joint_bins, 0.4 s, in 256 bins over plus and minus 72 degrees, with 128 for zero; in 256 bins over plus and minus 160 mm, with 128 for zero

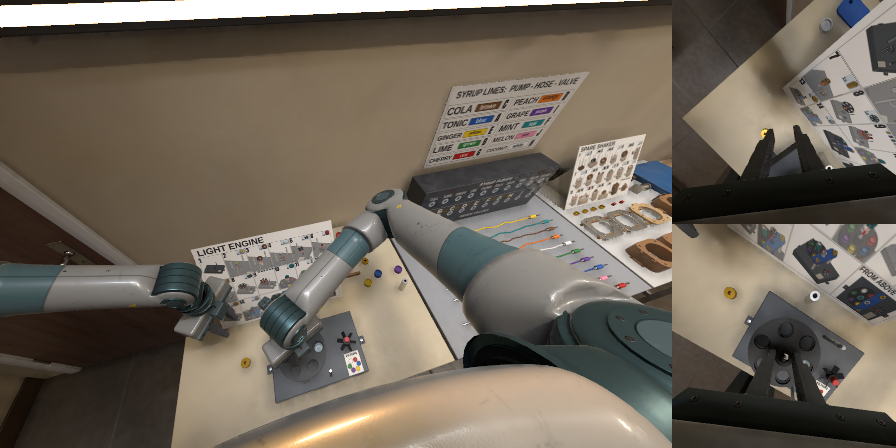R joints 64 7 -111 126 -124 88 -78, 282 33 115, 0 0 -100, 40 -92 0, 31. L joints 82 46 -119 133 -120 69 -26, 396 215 148, 0 0 -100, 86 -51 0, 35. Torso joints 938. Base. Camera 130 -20 809, 62 -18 -76, -28 -96 0

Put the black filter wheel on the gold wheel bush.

128 128 127 128 127 128 128 92 128 128 128 128 128 128 128 70 128 128 128 128
